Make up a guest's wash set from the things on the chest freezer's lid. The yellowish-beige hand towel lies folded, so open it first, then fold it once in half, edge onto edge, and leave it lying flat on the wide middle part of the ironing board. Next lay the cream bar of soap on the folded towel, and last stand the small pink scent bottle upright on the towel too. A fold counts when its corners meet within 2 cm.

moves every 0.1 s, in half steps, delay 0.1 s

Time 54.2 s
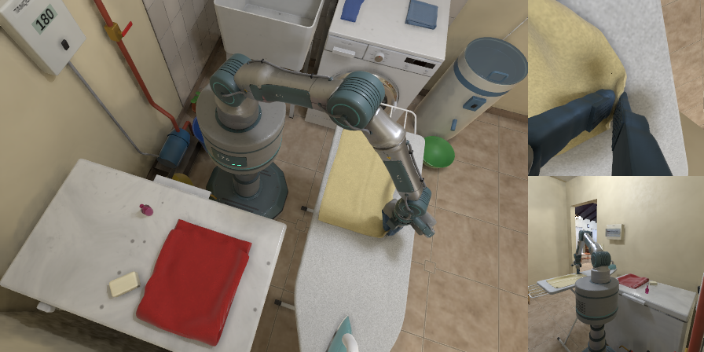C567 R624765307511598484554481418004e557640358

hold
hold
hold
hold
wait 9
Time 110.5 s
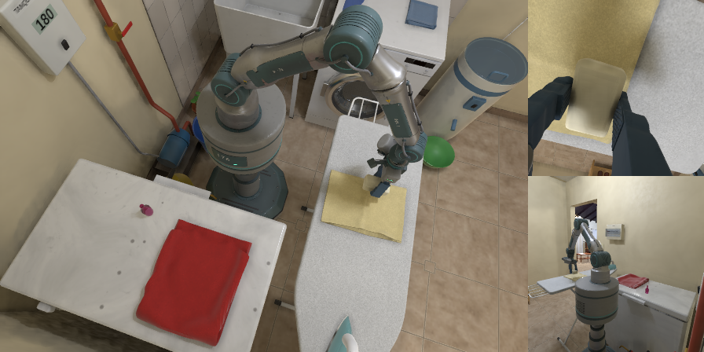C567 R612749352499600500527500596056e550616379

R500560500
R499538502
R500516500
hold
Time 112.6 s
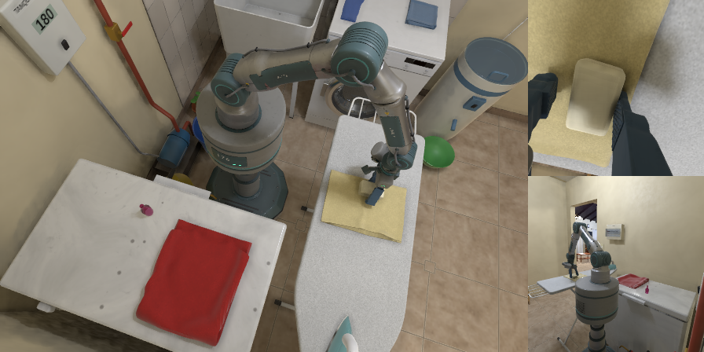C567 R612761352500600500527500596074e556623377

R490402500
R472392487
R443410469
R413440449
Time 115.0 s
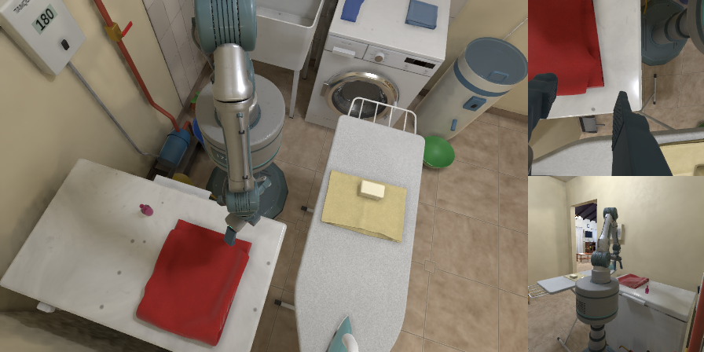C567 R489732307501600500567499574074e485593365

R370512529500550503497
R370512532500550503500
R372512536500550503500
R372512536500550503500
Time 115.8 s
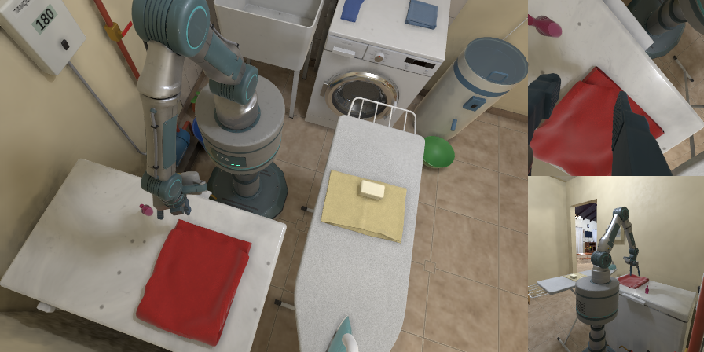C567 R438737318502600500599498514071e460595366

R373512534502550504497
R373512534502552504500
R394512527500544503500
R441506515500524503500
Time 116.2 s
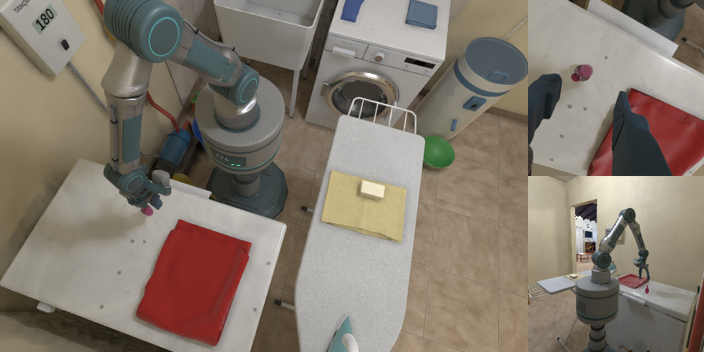C567 R416740323501600500599499484070e447599367

hold
hold
hold
hold
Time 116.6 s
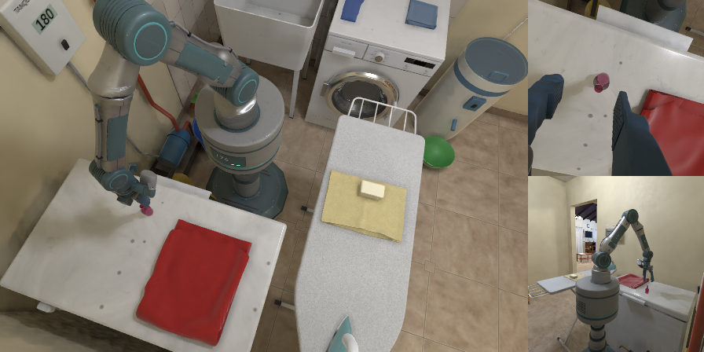C567 R405741326500600500595500469068e443600368

hold
hold
R502498501
hold
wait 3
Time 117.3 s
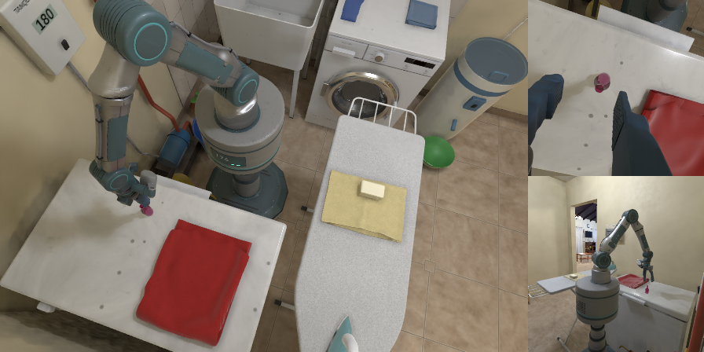C567 R405741326500600500595500469068e443600367

R506496502
R507496500
hold
hold
hold
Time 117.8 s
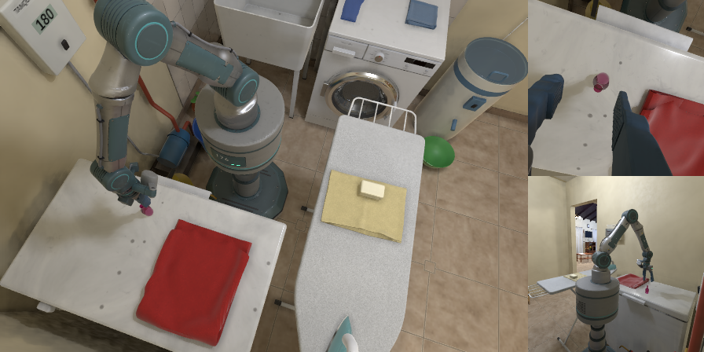C567 R405741326500600500595500469068e443600367

R497534500500500500497
R494570498500500500493
R490594497
R490586497
R493572500
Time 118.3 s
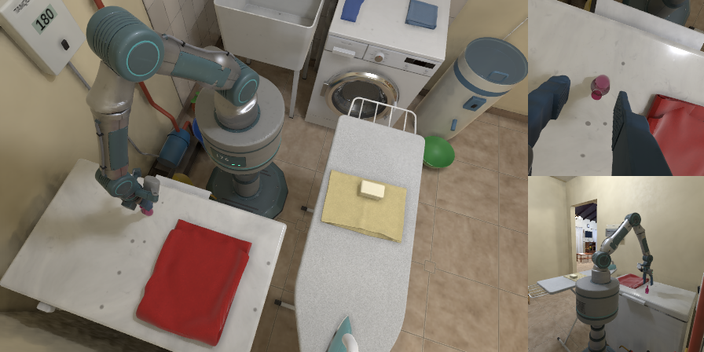C567 R404753325501600501595500470061e437607361

R496556502
R496544502
R498538503
R499522502
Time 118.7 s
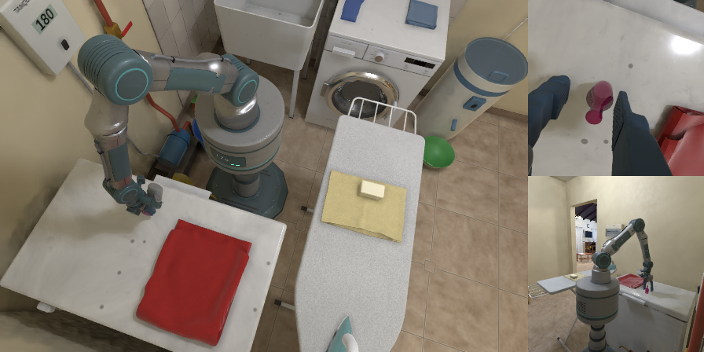C567 R402766325501600501595500470061e430616355

R502508501
hold
hold
R502496501499500502460
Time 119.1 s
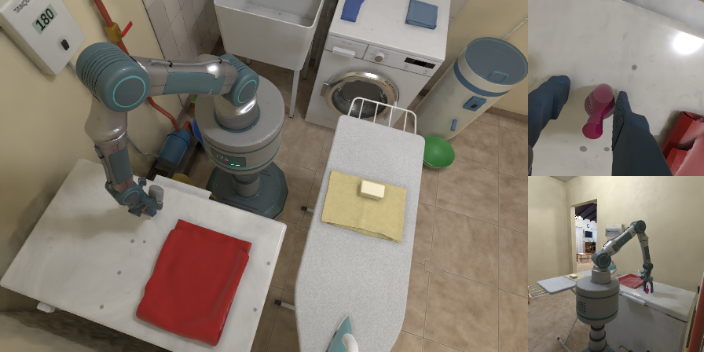C567 R402769325500600500595500470061e429618354

R502496501500500500460
R502496501500500500460
R502498501500500500460
R502498501500500500490
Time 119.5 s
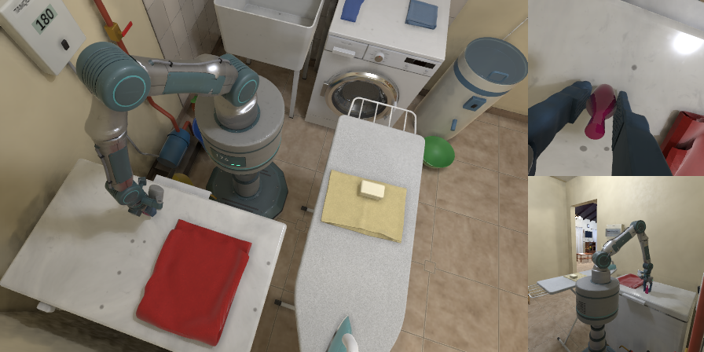C567 R402769325500600500595500470034e429618354

R503498502500500500490
R504486501500500500490
R504464501
R503446500499500502500
R502440501
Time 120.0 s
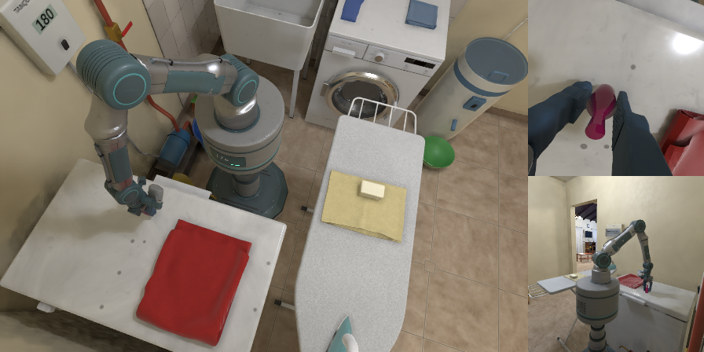C567 R402766325500600500595500469034e430616355

R502452501
R502474501
hold
hold
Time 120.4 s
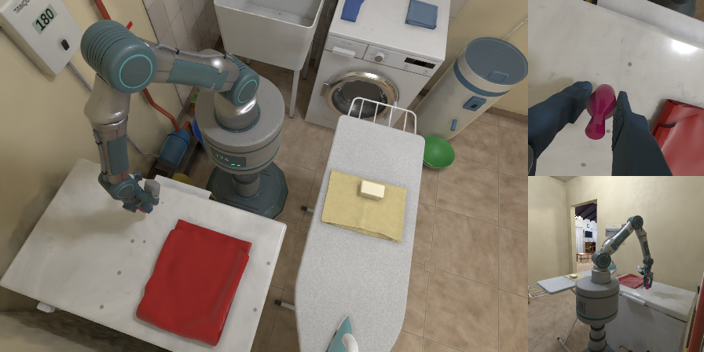C567 R402757325500600500595500469034e434610359

hold
R504452501
R508408499
R534392491
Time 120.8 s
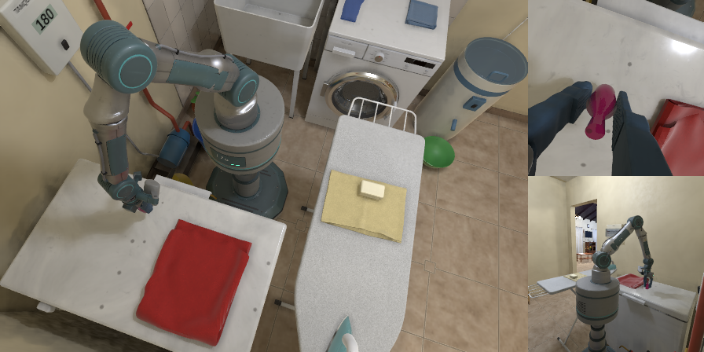C567 R402757325500600500595500470034e435609360

R566414482
R600446471
R621472464
R632488462501500498500
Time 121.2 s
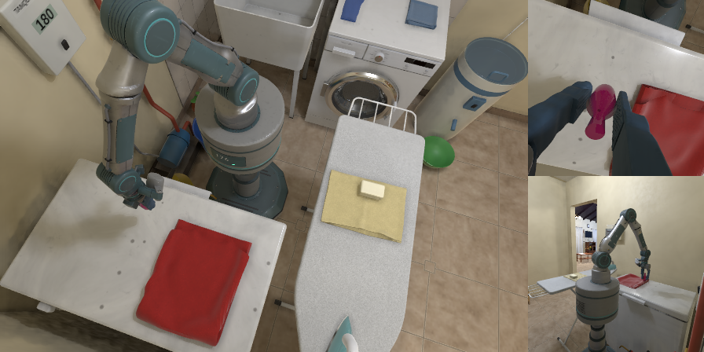C567 R413738322499600500595501469034e449598367

R633490463
R633488463
R635488464
R633488463
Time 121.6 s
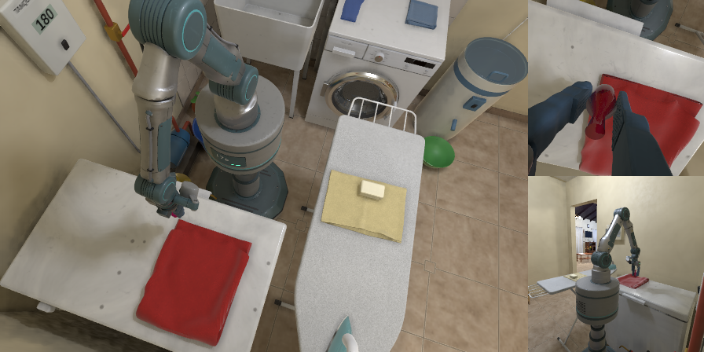C567 R439736315499600501595502469034e462595365

R633490463
R632492465
R634492466
R635492472
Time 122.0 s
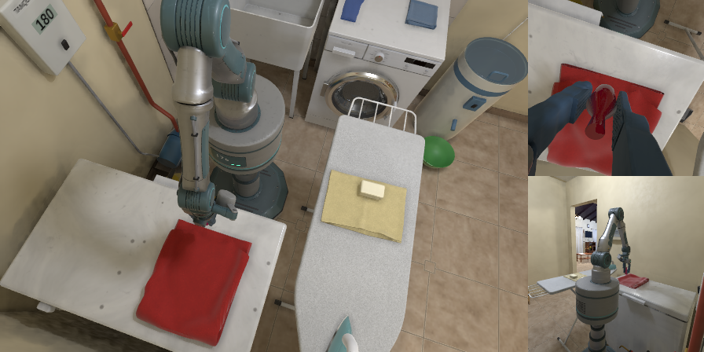C567 R466734307499600500595502469034e475594364

R637492476
R637494481
R636496486
R636498493
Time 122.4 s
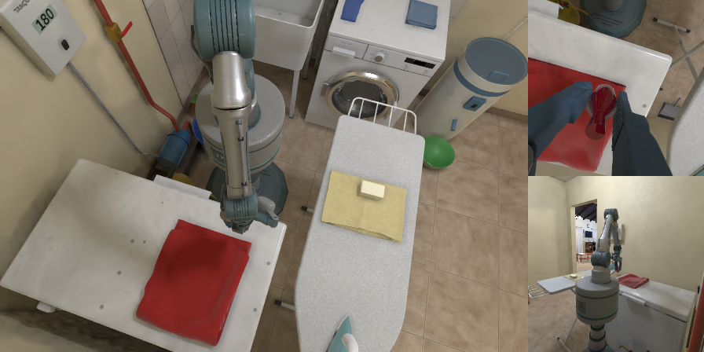C567 R493733303499600500595501469034e487595362

R635500497
R633500503
R631502506
R629502512
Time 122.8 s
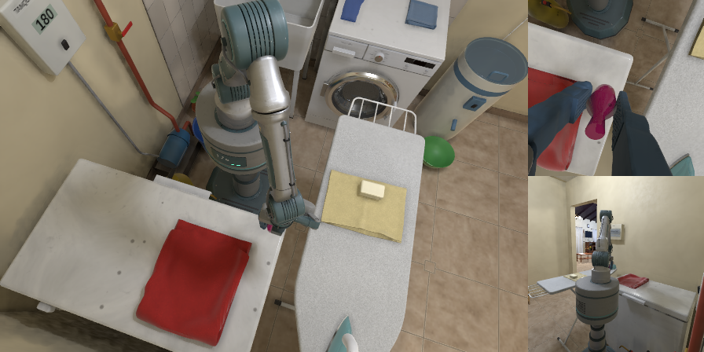C567 R520733302499600500595501469034e500597361

R627504518
R627504521
R626506526
R627508528
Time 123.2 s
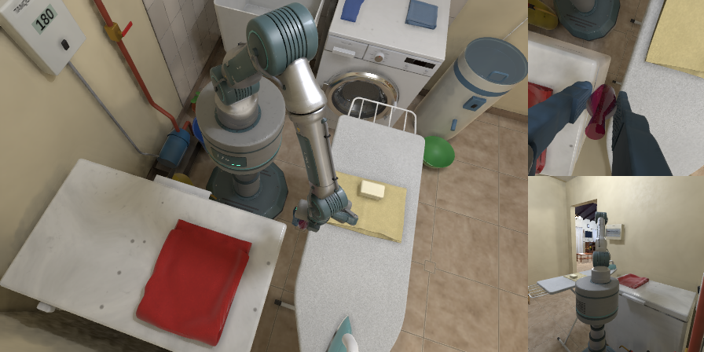C567 R546734306499600500595501469034e512600361

R626508533
R626508533
R625508534
R625510534
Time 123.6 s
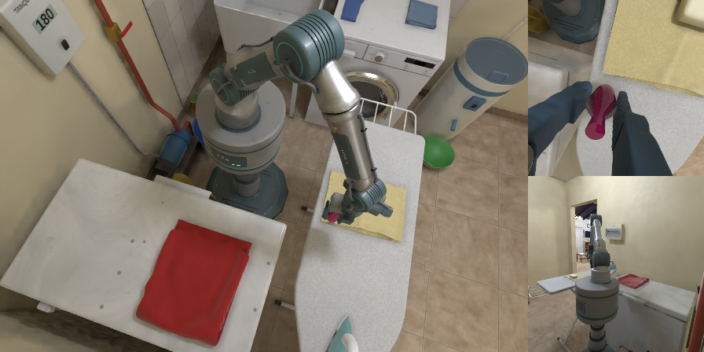C567 R571736312499600500595501469034e525605363

R625510534
R625516534
R616526533
R582548525
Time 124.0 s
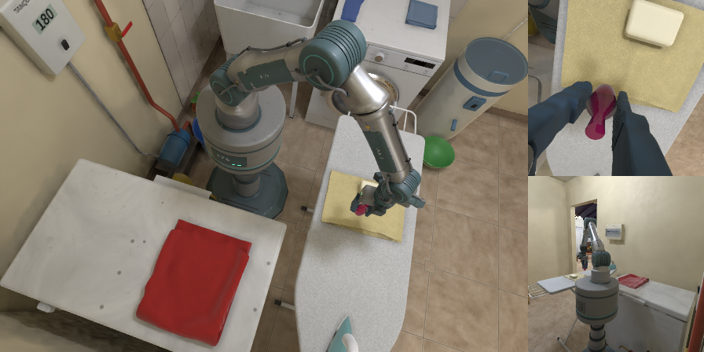C567 R593738318499600500595501469034e539613365

R545568514
R514580505
R502576501
R497558500
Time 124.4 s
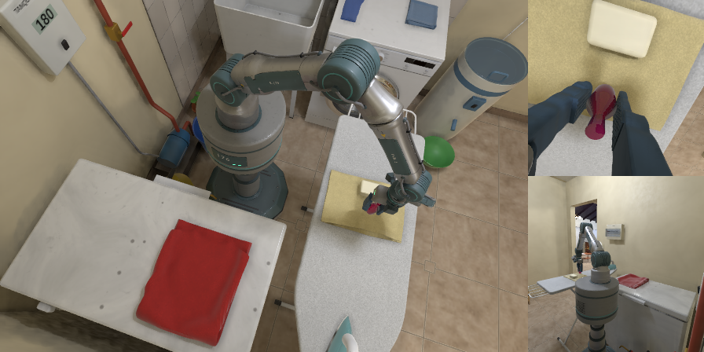C567 R608751322500600500595500469034e549624363

R499538502
R499516502
hold
R499500502
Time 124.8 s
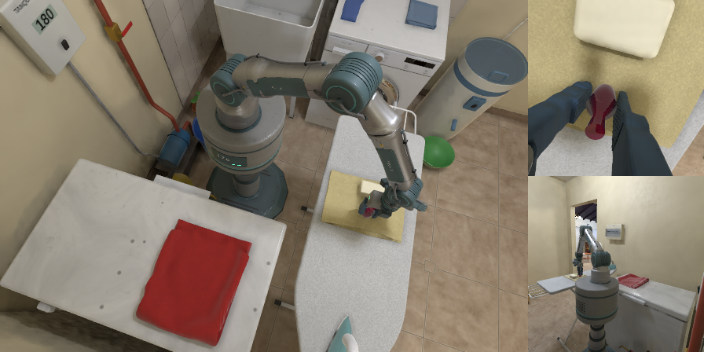C567 R608760322500600500595500469034e552629361

hold
hold
R498500503500500500529
hold
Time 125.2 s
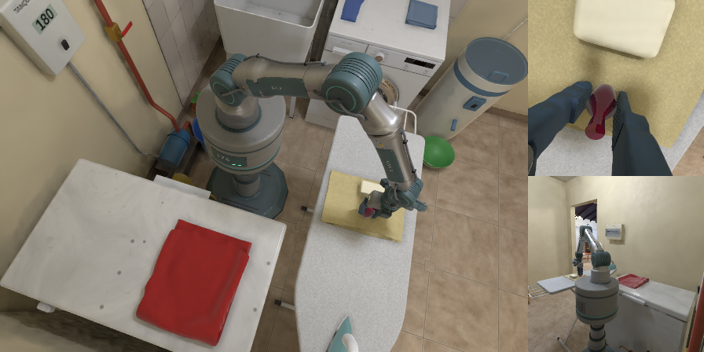C567 R608760322500600500595500469034e552629361

hold
hold
hold
hold
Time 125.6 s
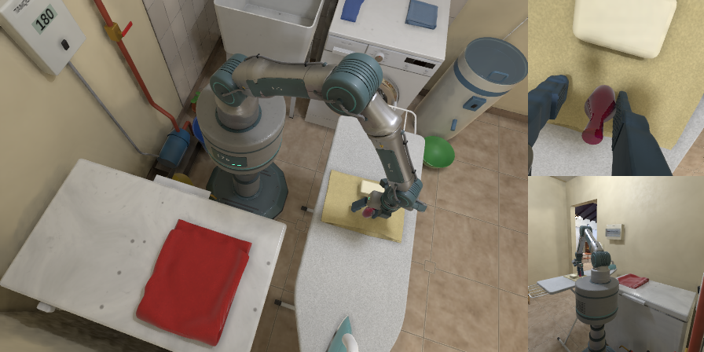C567 R608760322500600500595500469063e552629361

R502494501
R506490499
R507464500
R504424501
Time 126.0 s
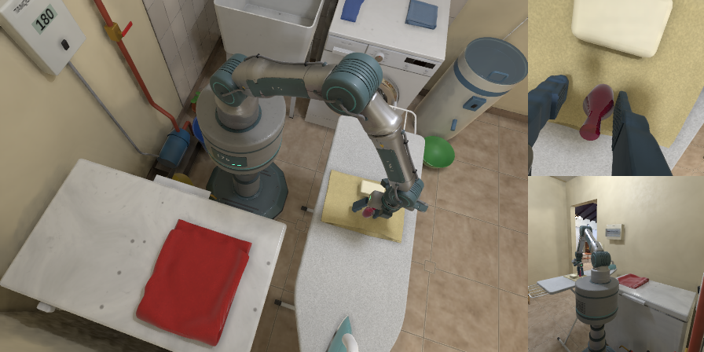C567 R609759322500600500595500469063e552629361

R499392502500500500503
R489382502
R474386501500500500506
R456392499
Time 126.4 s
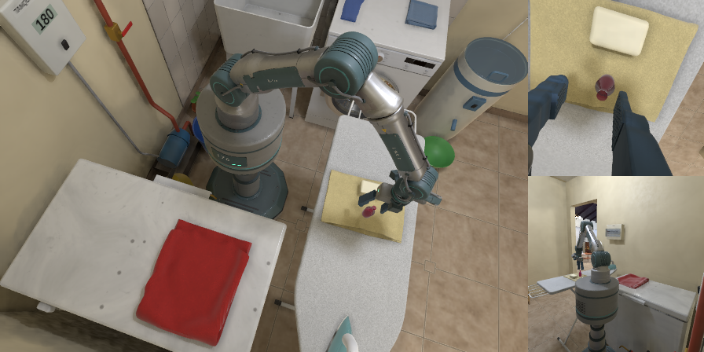C567 R608739322500600500595500469068e546619365

R437400497499500502506
R422410496
R414418497502500501505
R411420498502500501500
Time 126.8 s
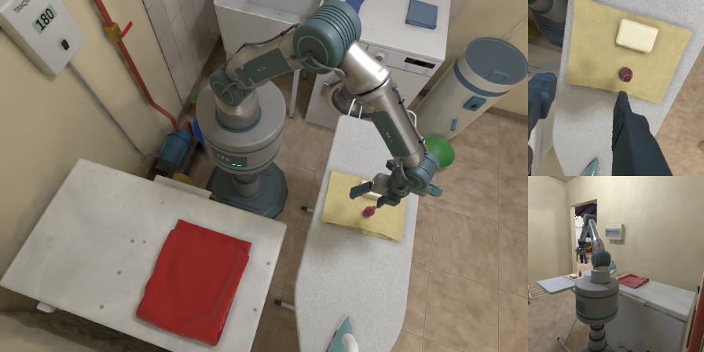C567 R595720321500600499595500469079e533606370

R428436498
R462466501
hold
hold
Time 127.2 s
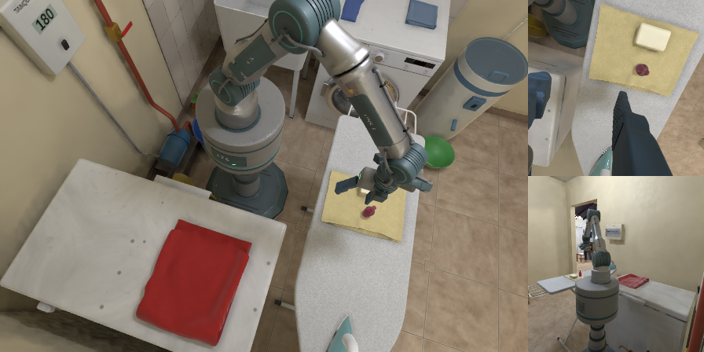C567 R583710320500600500595500469080e522598374

hold
hold
hold
R498496503
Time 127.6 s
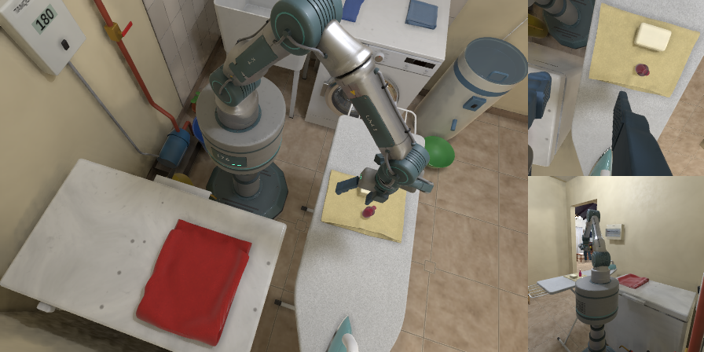C567 R583710320500600500595500469080e522598374

R495496504
R494496505
hold
hold
hold
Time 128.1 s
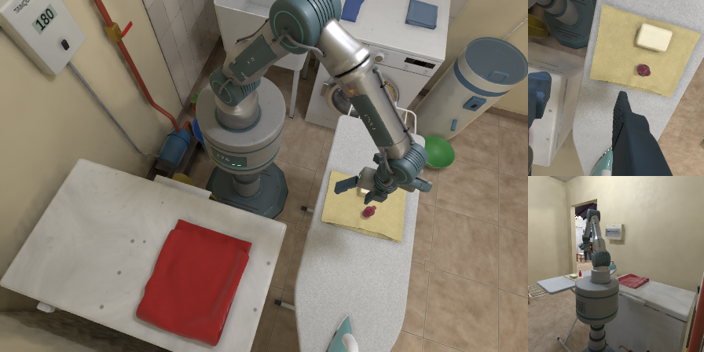C567 R583710320500600500595500469080e522597375

hold
hold
hold
hold
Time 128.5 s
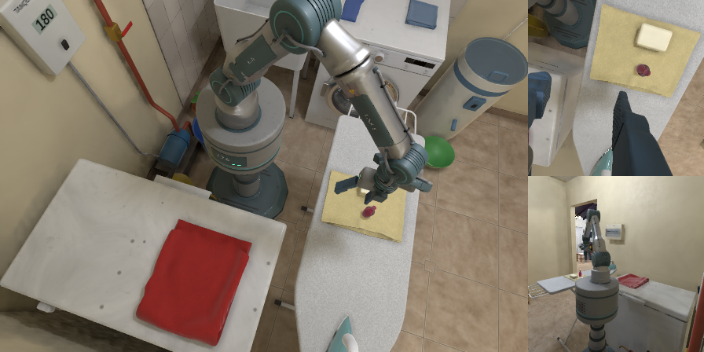C567 R583710320500600500595500469080e522598375

hold
hold
hold
